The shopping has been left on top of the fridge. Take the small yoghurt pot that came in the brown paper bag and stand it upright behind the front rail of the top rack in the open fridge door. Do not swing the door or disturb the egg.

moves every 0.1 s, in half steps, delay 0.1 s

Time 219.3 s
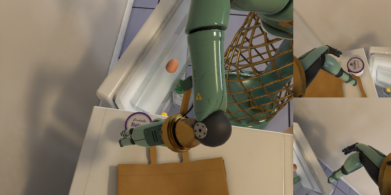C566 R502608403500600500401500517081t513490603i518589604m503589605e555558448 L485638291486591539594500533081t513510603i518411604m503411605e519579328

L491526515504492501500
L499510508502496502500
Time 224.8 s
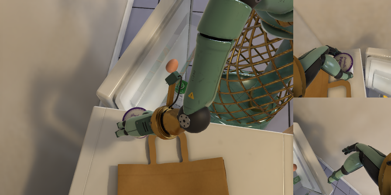C566 R503608403500600500401500517081t513490603i518589604m503589605e555558448 L481647300484590541593500537055t513494604i518427605m503426605e530570323

L515510590
L519514605500496500500
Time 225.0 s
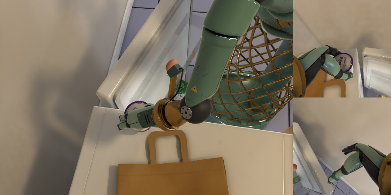C566 R503608403500600500401500517081t513490603i518589604m503589605e555558448 L482647305484590541593500537055t513494604i518427605m503426605e530568324

L520518609502484500500
L521524605502474500500
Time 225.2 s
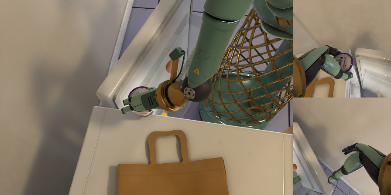C566 R502608403500600500402500517081t513490603i518589604m503589605e555558448 L483649319482590540592500540055t513494604i518427605m503426605e530565333

L520534597502468500500
L516544584500464500500
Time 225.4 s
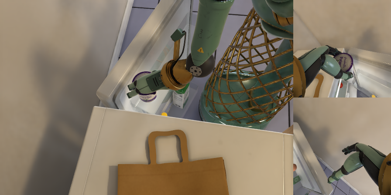C566 R503608403500600500402500517081t513490603i518589604m503589605e555558448 L485652330478590538587500550055t513494604i518427605m503426605e526566345

L511556569500462500500
L505570556502464500500e467568586
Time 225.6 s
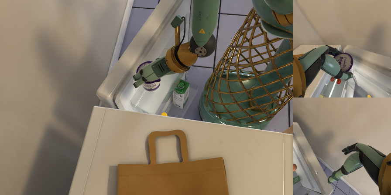C566 R503608403500600500401500517081t513490603i518589604m503589605e555558448 L487658339473590534579501561055t513494604i518427605m503426605e522572358

L500586538502466500500e462578546
L494594521500468500500e460586522
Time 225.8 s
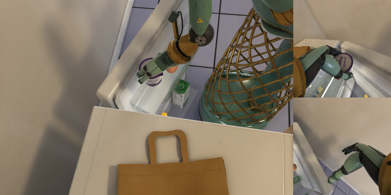C566 R503608404500600500401500517081t513490603i518589604m503589605e555558448 L486666344469590531571500571055t513494604i518427605m503426605e518580364

L494590509500478500500
L497580506500490500500
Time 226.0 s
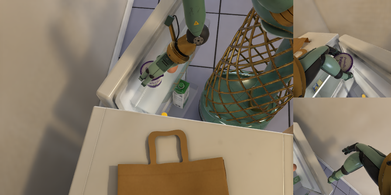C566 R503608404500600500401500517081t513490603i518589604m503589605e555558448 L486675346466590528564500577055t513494604i518427605m503426605e516585365

L499572504
L500570502
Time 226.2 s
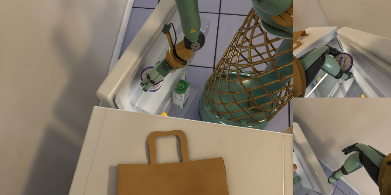C566 R502608403500600500401500517081t513490603i518589604m503589605e555558448 L485686347465590526560500580055t513494604i518427605m503426605e512598366

L502566500
L502560498
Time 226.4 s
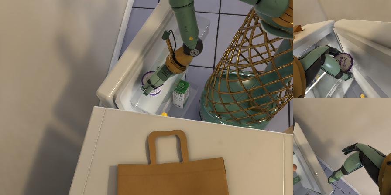C566 R503608403500600500401500517081t513490603i518589604m503589605e555558448 L485692347465590526560500580055t513494604i518427605m503426605e512602365

L502548498
L502532500
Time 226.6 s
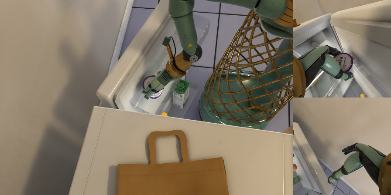C566 R503608403500600500401500517081t513490603i518589604m503589605e555558448 L485699347465590526560500580055t513494604i518427605m503426605e511609365

L504516501
hold
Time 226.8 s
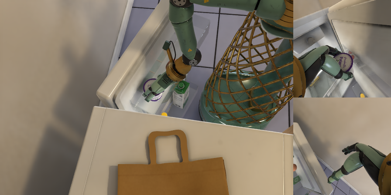C566 R502608403500600500401500517081t513490603i518589604m503589605e555558448 L485703346465590526560500580055t513494604i518427605m503426605e511614364

hold
Li498507501m501505500
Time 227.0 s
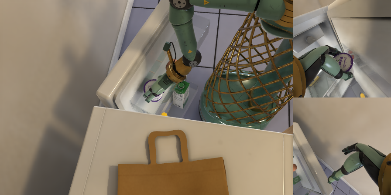C566 R503608403500600500401500517081t513490603i518589604m503589605e555558448 L485704346465590526560500580055t513494604i518427605m503426605e511614364

L502500502
L502504502
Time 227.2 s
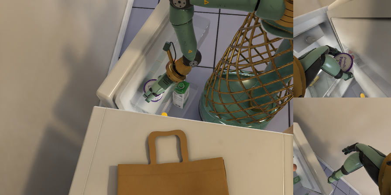C566 R503608403500600500401500517081t513490603i518589604m503589605e555558448 L485704346465590526560500580055t513494604i517426605m504426605e511614364

L502506500
L502506500
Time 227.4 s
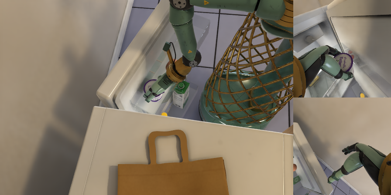C566 R503608403500600500401500517081t513490603i518589604m503589605e555558448 L485705346465590526560500580056t513494604i517426606m504426605e512615364

L502508500
L504510501
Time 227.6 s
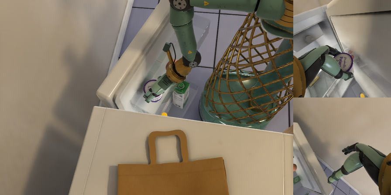C566 R503608403500600500401500517081t513490603i518589604m503589605e555558448 L485705346465590526560500580056t513494604i517426606m504426605e512615364

L502498500
hold
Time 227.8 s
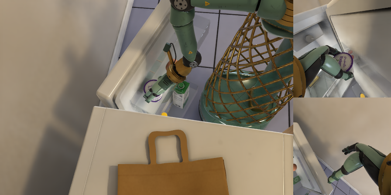C566 R503608404500600500401500517081t513490603i518589604m503589605e555558448 L485705346465590526560500580056t514494604i517426606m504426605e512615364

hold
Li500509500
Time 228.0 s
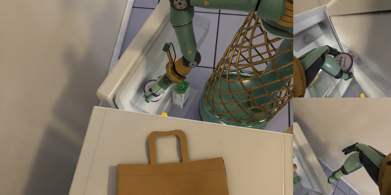C566 R502608403500600500401500517081t513490603i518589604m503589605e555558448 L484705346465590526560500580055t514494604i517426606m504426605e512615364

hold
hold
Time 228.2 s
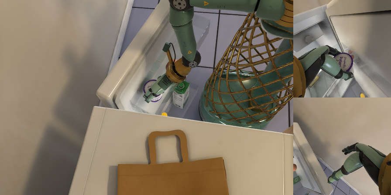C566 R502608403500600500401500517081t513490603i518589604m503589605e555558448 L485705346465590526560500580055t514494604i517426605m504426605e512615364

Lt499493500i500505500m500503500
Lt500498500i500501500m500501500
Lt500501500i500499500m500499500
Lt500502500i500497500m500497500
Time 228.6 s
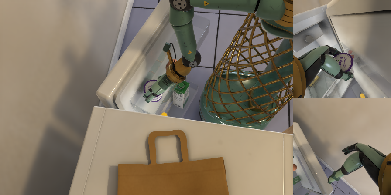C566 R503608403500600500401500517081t513490603i518589604m503589605e555558448 L485705346465590526560500580057t513495604i517426605m504426606e512615364

Lt500503500i500496500m500496500
Lt500506500i500495500m500495500
Lt500514499i500489500m500487500
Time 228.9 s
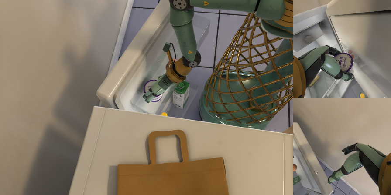C566 R503608403500600500401500517081t513490603i518589604m503589605e555558448 L485705347465590526560500580061t513497604i517423605m504423606e512615364

Lt500513499
Lt500508499i500493499
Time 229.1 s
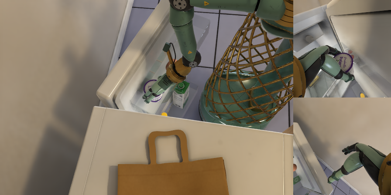C566 R503608403500600500401500517081t513490603i518589604m503589605e555558448 L485705346465590526560500580078t513506604i517416605m504415606e512615364

hold
hold
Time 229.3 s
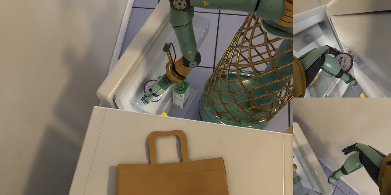C566 R503608403500600500401500517081t513490603i518589604m503589605e555558448 L485705346465590526560500580081t513511603i517411604m504410606e512615364

hold
L504494501
L506480499
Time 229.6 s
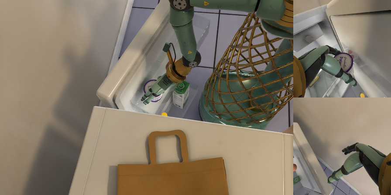C566 R503608403500600500401500517081t513490603i518589604m503589605e555558448 L485705346465590526560500580081t513511603i517411604m504410606e512615364

L509462497
L509442493
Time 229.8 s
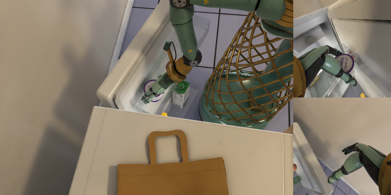C566 R503608403500600500401500517081t513490603i518589604m503589605e555558448 L485701346465590526560500580081t513511603i517411604m504410606e511611364

L510428488
L510420477
